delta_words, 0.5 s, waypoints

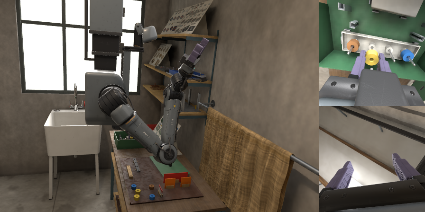R 177 -9 1028, 34 -85 -40, 37 -27 89, 94. L -183 826 1988, 0 100 -1, 95 0 31, 31. Base. Camera 914, 2 25 97, 100 -8 0

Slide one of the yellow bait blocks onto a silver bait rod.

R right 0 L down 38 tipaway 0 close 30 B500500500
